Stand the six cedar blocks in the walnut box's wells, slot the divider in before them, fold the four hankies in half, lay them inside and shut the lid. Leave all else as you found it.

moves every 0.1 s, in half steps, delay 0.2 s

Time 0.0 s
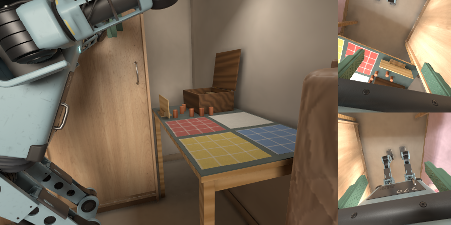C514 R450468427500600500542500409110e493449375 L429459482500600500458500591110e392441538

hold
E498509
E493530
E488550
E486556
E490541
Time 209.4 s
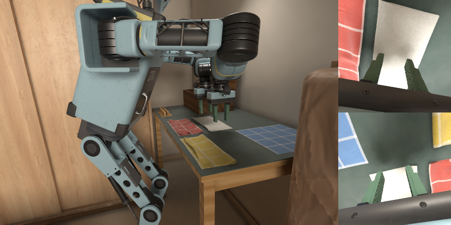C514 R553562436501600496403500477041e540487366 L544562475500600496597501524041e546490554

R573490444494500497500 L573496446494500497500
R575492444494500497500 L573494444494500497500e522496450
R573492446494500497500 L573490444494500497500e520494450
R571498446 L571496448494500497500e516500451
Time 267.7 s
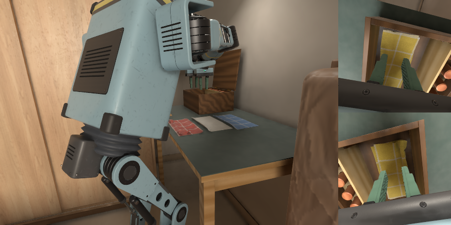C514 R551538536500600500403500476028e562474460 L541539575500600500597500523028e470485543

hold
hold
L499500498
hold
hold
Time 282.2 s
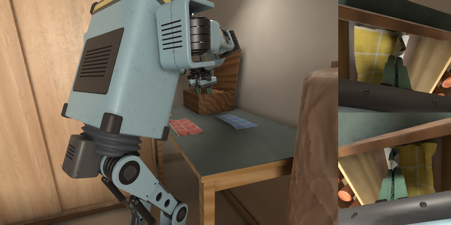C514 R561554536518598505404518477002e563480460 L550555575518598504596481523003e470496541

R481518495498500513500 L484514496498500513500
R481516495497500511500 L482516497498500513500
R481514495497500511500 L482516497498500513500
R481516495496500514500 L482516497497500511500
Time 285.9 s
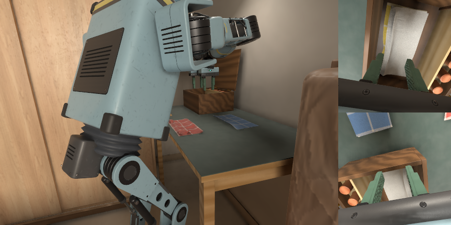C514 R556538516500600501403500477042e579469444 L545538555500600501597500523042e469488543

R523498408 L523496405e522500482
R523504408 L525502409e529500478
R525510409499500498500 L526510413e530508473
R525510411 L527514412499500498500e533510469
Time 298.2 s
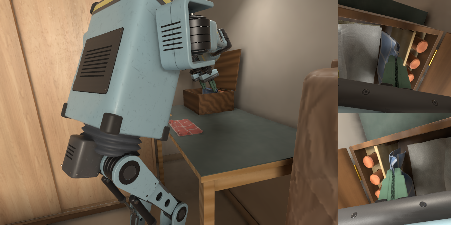C514 R571544538538593497409536478002e555477464 L562544578535593508591464521002e473492540

R485512495499500505500 L485510497500500507500
R481510495498500508500 L478510494499500510500
R481510495497500511500 L478510494499498510500
R478510494497500511500 L476510495498498508500
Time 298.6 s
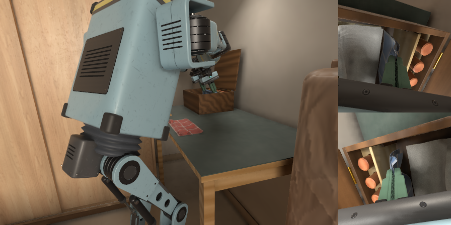C514 R570547538537593497409535478002e554479465 L561547578534594508591465521002e472494540

R478510494498502508500 L478510494498500508500
R478514494499500510500 L478514494497500511500
R477516493498500513500 L479516496497500511500
R480518493498500513500 L479518496495500512500
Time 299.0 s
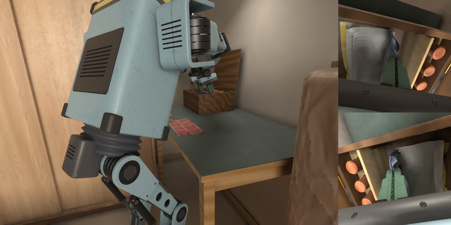C514 R566549537530595495407528478002e554481464 L556549577528596507593471522002e470494542

R478518494498500513500 L477518497496500514500
R477518493498500513500 L476520495498500513500
R477518493498500513500 L477520497498500513500
R480518493498500513500 L477518497498500513500
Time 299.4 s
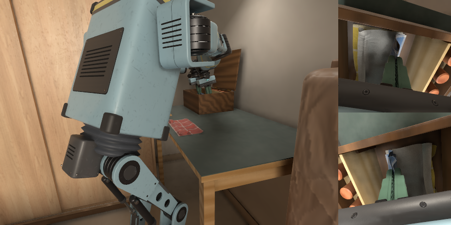C514 R561553536521598494405519477002e555483464 L551553576519598504595481523002e471495541

R481518495498500513500 L481516495498500513500
R482516497497500511500 L479516496498500513500
R482514497497500511500 L479516496498500513500
R481514495498500513500 L479516496498500513500
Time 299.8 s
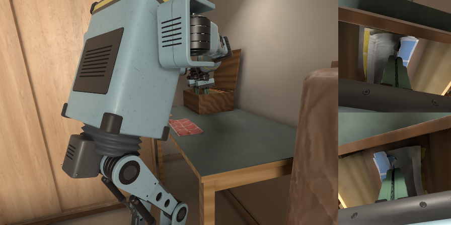C514 R556557535512599493403510477002e556485463 L547557574510599502597490523002e472496540

R483514494498500513500 L484516496497500511500
R491508496 L489510497498500508500
R496504498499500503500
hold
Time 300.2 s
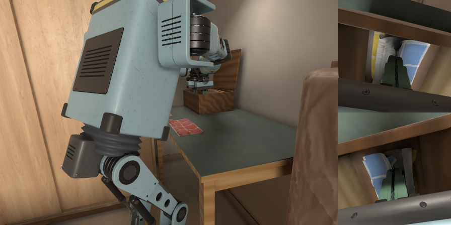C514 R553560534503600492403501477002e556488463 L542560573501600501597498523002e473497538

hold
hold
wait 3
R497498499500500500506 L496500500500500500514
R494498497500500500511 L493498500500500500512
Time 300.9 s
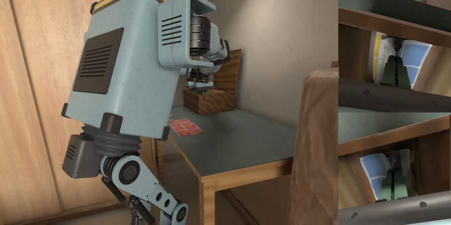C514 R552560534502600492403500477002e556488463 L542561573500600500597500523002e474497538

R492498498 L490498499
R492498498503500501507 L489498497500500500506
R490498499 L489498497
R492496498500500500508 L492498498500500500507
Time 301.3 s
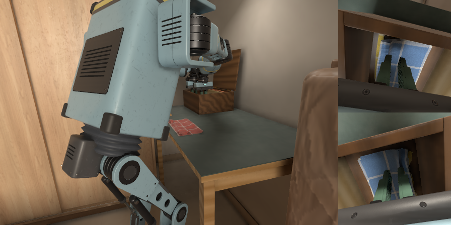C514 R551560533502600492403500477020e557488463 L540560573500600500597500523017e472497540

R489496497500500500500 L492498498
R490496499 L492498498
L496496498
R498492501 L500492500
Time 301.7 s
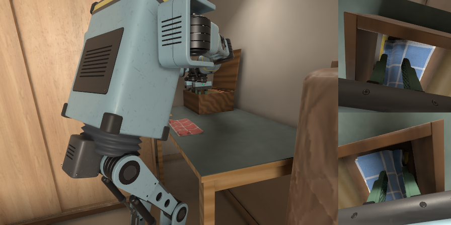C514 R549559533502600493403500477028e558487462 L538560573500600501597500524028e468498542

R504470500503500501500 L503472501
R506446499505500501500 L504450500e501470506
R509436499506500503500 L507438500e506462506
R507436500505500501500e520456486 L510436501
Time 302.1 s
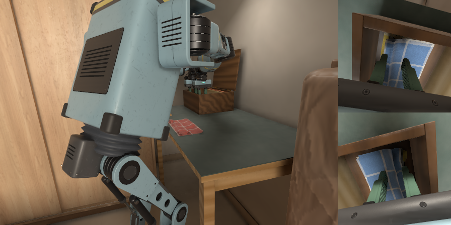C514 R549555533502600494403500477028e559485462 L538556573500600500597500524028e467497543

R507438500505500501500 L508438502
R505440501505500501500 L508438502
R503464501 L504462500
L502486499
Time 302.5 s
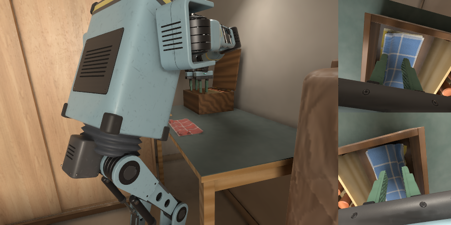C514 R551541533500600499403500477028e564476459 L540542573500600501597500524028e468489544

R501500502500500500500
hold
R501500495500500500513 L500500493500500500514
R508498463 L508498463
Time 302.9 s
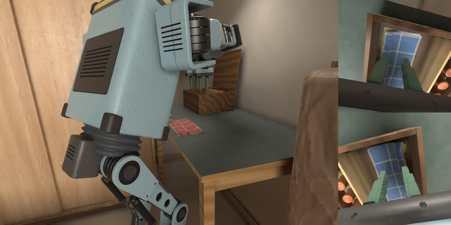C514 R550538533500600500403500477028e565474458 L540539573500600500597500523028e469487543

R516496428 L514496429
R517496411 L516494412
R515496408 L515496410
R515496410 L516496412
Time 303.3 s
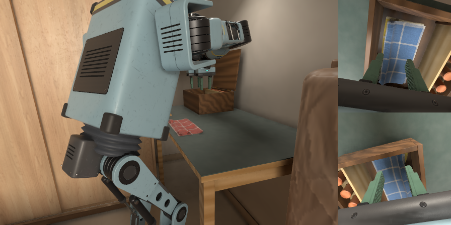C514 R553538523500600500403500477041e572472452 L542538563500600501597500523042e468488544

R514496413 L517496411e514502492
R515494410 L519496410e516500488
R511496408 L516496409e520502486
R500502409 L500502412
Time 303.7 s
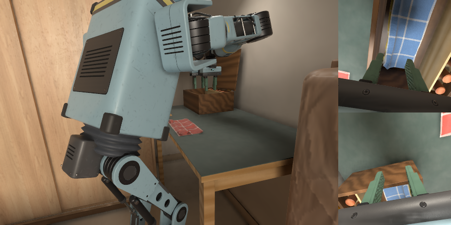C514 R556537504500600500403500477041e585468436 L546537544500600501597500524042e469490543

R485508411496500500500e523488445 L481510416
R475510413493500500500 L473510418
R472510412495500499500 L472508417
R473510409495500499500 L473510414
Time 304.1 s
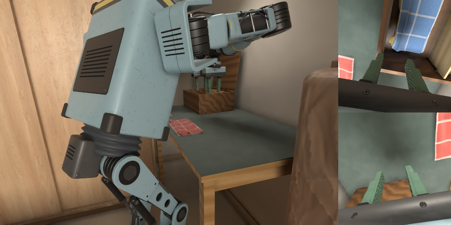C514 R555537485500600499403500477041e592466422 L545538525500600501597500523042e470492542

R473514414495500499500 L474514416
R469532435494500501500 L468530433
R464550454494500501500 L462546451498500504500
R462558462494500501500e500528516 L461556460e487530501
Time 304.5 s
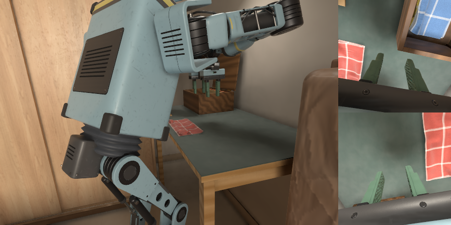C514 R549540466502600496403501477041e596466412 L539541507500600501597499523042e470496541

R462558462e498528517 L461560460
R462556459497500502500e499534514 L460560459499502503500
R461556458495498503500e499540514 L461556458
R462556459e495536519 L463554457499500503500
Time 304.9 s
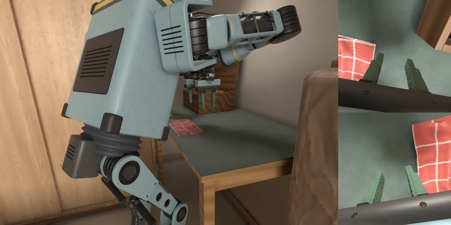C514 R541552458501600492403499477041e596472414 L530553498499600500597501524042e467503541

R462554459497500502500e493538520 L464554458
R464538466e492536518 L469540467
R464524475 L471526475498500501500
R465518479 L472520479
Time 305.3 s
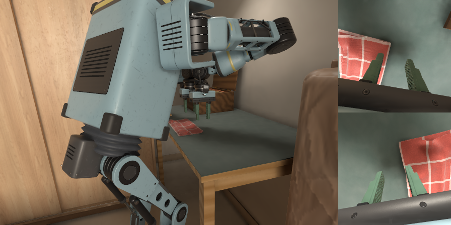C514 R532564449499599489403497477041e595480418 L522564489497600500597503523042e465511539

R467518480 L473518481
R480512486 L482510490
R493504495 L494504497
hold
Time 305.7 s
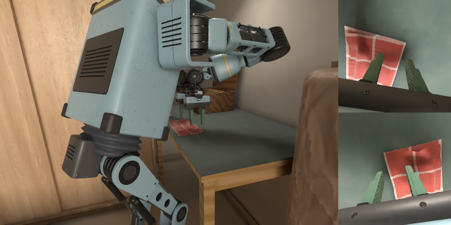C514 R525568444499599489403496476041e593486422 L517568485497600499597503523042e463514539

hold
R502512499 L502512496
R504522500 L504524495
R504524500 L503524498
R502520499 L503518501
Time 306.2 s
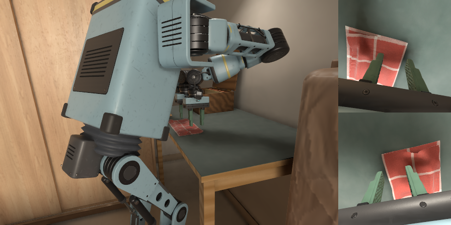C514 R525569444499599489403496477041e593488423 L517570485497600499597503523042e463515539

R499516498 L500516500
R500514500 L498516501
R500508500
R500504500500500500496 L498508501501500502495
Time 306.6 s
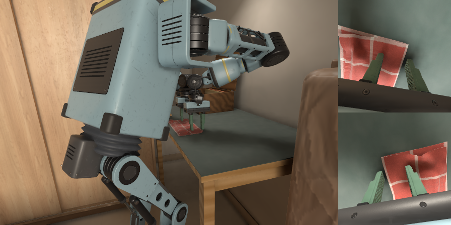C514 R526573444499599489403496476041e593491422 L517574484497600499597503523042e462517538

R497504499e497498506
R496504498498500501495 L496508500501500502495
R495504499
R495506499500500500493 L493508500498500501493
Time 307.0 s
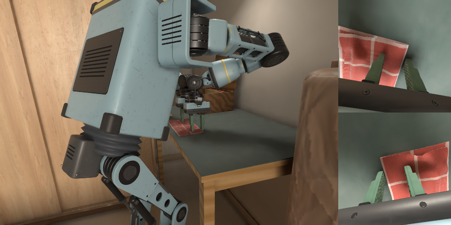C514 R526574444499599490403497477038e592491423 L517574484497600500597503523037e463517537

L493508500
R497506499498500501496 L493508500500500500496
R495506499 L492508498
R496506498500500500495 L495508499501500502495
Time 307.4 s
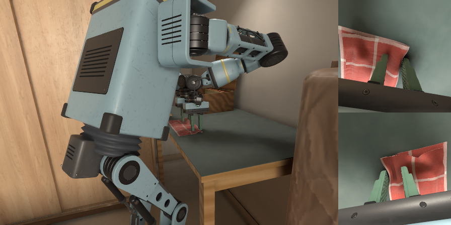C514 R525574444499599490403497477026e592491423 L517574484497600499597503523026e462518538

R495506499 L493508500
R497504499500500500495 L496508500500500500496
R495506499 L495508499
R496506498499500498496 L493508500500500500495
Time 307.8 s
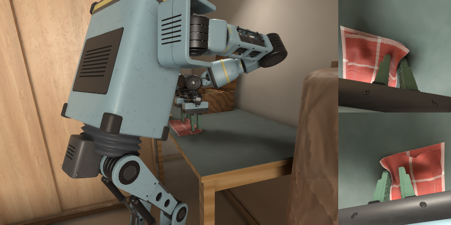C514 R524574444499599490403496477018e592491424 L516574484496600500597504523017e462518538

R495506499 L493508500
R496506498500500500497 L490508499499500503496
R496506498 L489508497499500503500
R495506496 L489508497
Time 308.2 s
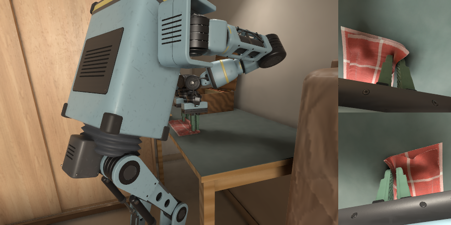C514 R523574444499599489403497477008e591492425 L515574484497600500597503523010e461518538

R494506497 L492508498
R493504495 L492508498
R494504497
L492508498
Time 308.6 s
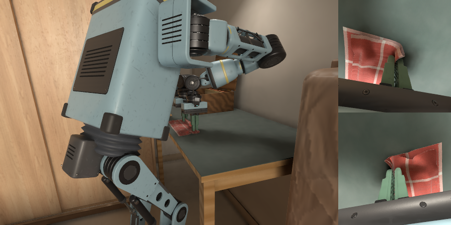C514 R523574444499600490403497477003e591492425 L515574484497600500597503523004e461518538

L492508498499500503495
R496506498498500501500
hold
hold
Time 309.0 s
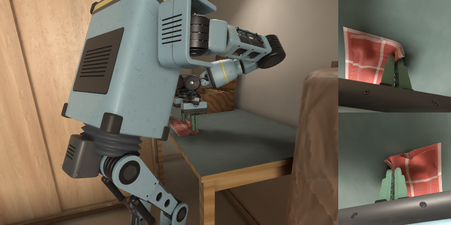C514 R522574444499600490403497477003e591492425 L514574484497600499597503523002e461518538

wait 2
R496500498 L493502500
R497494499 L494496501
R501488502 L499490503
R506482503 L505484504
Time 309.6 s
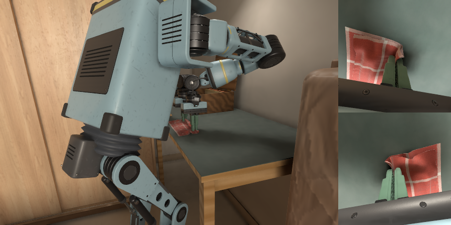C514 R522574443499599490403497477003e591492425 L514574483496600499597504523002e461518538

R515472510 L512474509502500499500
R523462516499500498500 L522464517501500497500
R527458519e509454488 L527458519
R530458520501500497500e510454485 L526458520
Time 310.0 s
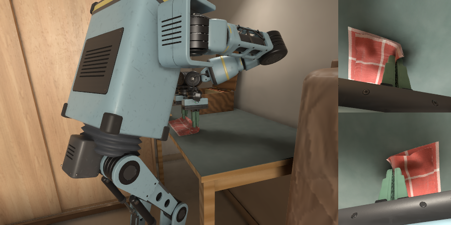C514 R524569445499599489403497477003e592489424 L515569485497600500597503523002e461516539

R530456520e508458482 L526458520501500497500
R529456518e507462480 L528458521
R530458520499500498500 L528458521
R529460518 L526460520
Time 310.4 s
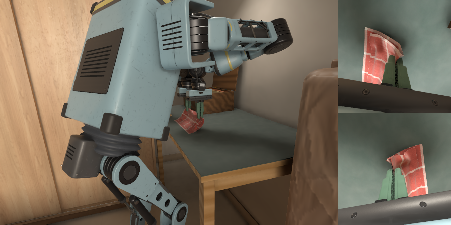C514 R531559449501599490403498477003e594480421 L521560489499600500597501523002e464511540

R528458521501500497500 L526460520501500497500
R528458521 L529458518
R531452521500500496500 L533450520502500496500
R536444523501500495500 L537444524501500495500
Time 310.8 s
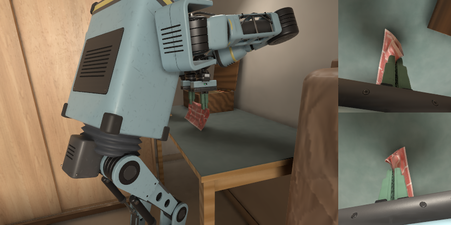C514 R537550453502599490403500477003e595473416 L527551494500600500597500523002e466505541

R537442524503500494500e495456484 L538442526500500493500
R538444526500500493500e496460489 L537444524501500495500
R538442529500500493500e497468490 L537442524503500494500
R538442526501500495500e496470486 L538442526503500494500e508480498
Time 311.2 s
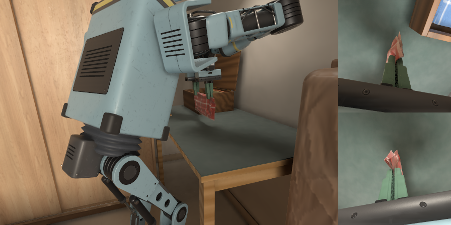C514 R544538458506599491403504477003e595465412 L535539499504600501597496523002e469499541

R538440526503500494500 L538438526502500492500e513456499
R538442526500500493500 L537442524501500495500
R541438527500500493500 L538436526502500492500
R540442532500500493500 L539444531502500492500
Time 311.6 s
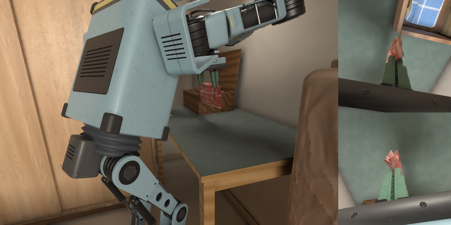C514 R553526464510599492403508477003e595458409 L543527504508600502597491523002e473491540

R533460553502500492500 L533462553502500492500
R526474575502500492500e482484548 L526478575502500492500
R524484588502500492500e475486561 L522484589502500492500
R523486591502500492500e473492565 L522484589502500492500
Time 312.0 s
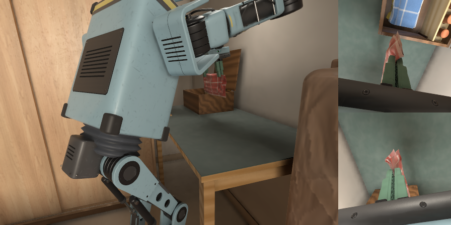C514 R560515473516599493404514477003e593453411 L550516513513599504596486523002e475483540

R523486591502500492500e469496567 L521484587502500492500
R523486591504500491500e464496570 L520482590504500491500
R522484589504500491500 L521482592504500491500
R519486588502500492500 L521484592502500492500
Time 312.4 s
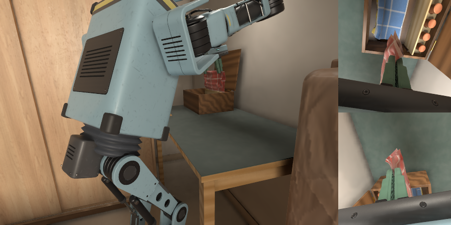C514 R565512493521598494405519477003e587451424 L555513532519598505596481522002e472481542

R508492581501500495500 L511492582501500495500
R495498575502498496500 L499496573
R490500571 L492498570501498497500
R489500569501500497500 L489500569
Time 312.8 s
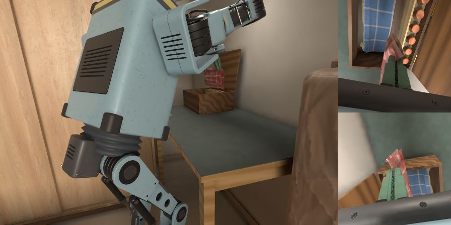C514 R568509511525597495405524478003e578452438 L558510551523597506595476522002e471478542

R490500571 L488500570501500497500
R491502572 L487498568
R491504572 L489498569
R493504567502500496500 L492500565502500499500
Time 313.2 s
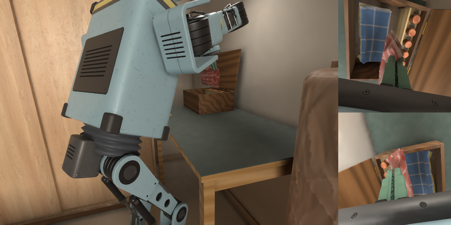C514 R566509526526596495406525477003e567455451 L556510566525597505594475522002e470477543

R496510541 L498510540
R501518513 L504518514502500496500
R506524499502498496500 L507522500
R506522499 L504520500
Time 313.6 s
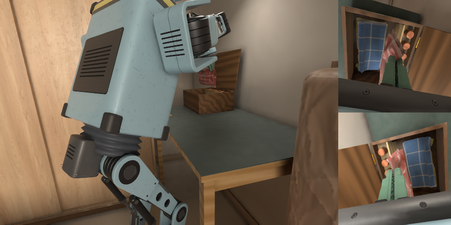C514 R565510537528596495406526478003e554460462 L554511577525597506594474522002e473475541

R503514501 L504512500
hold
L500502500
hold
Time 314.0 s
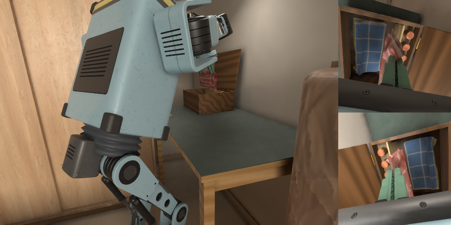C514 R566514537529596496407528477003e555462462 L555514577527596506594473522002e472477541

hold
hold
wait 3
R481514495498500508500 L481514495498500508500
R462528490496500516500 L463528489496500516500
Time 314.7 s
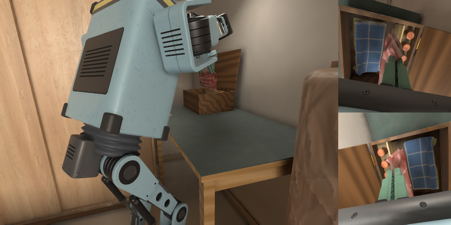C514 R566514537529596497407528477003e555462462 L555515577526596507594473522002e472477541

R455536487494500522500 L455538487496500521500
R455536487494502522500 L455536487494500522500
R455536487494502522500 L456536489494500522500e488508507
R457536486496500521500 L458536488494500522500
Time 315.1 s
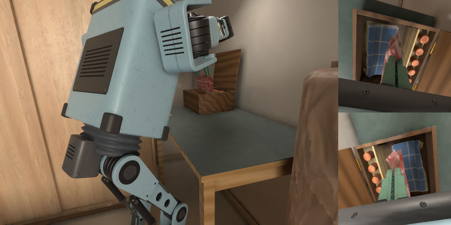C514 R558520535517598494404515477003e557464462 L548521575515599504596484523002e470480543

R465534488497500518500 L464534491496500516500
R473534493496500514500 L473534493495500512500
R475534496497500511500 L475536494497500511500
R476536495497500511500 L477534493497500511500
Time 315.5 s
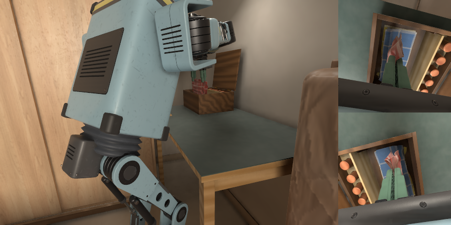C514 R550527532503599490403501477003e559469461 L540528572502600501597498523002e468483545

R478534494497500511500 L477534493497500511500
R481532495497500511500 L479532496497500511500
R487520498 L486520499
L495506499499500503500
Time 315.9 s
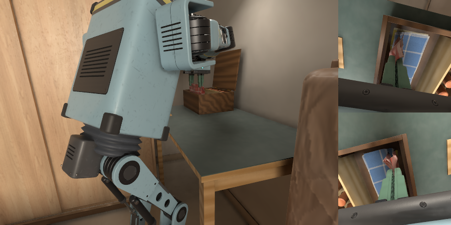C514 R545535531496599488403493477003e559474461 L535536571494600498597506523002e466487545

hold
hold
hold
hold
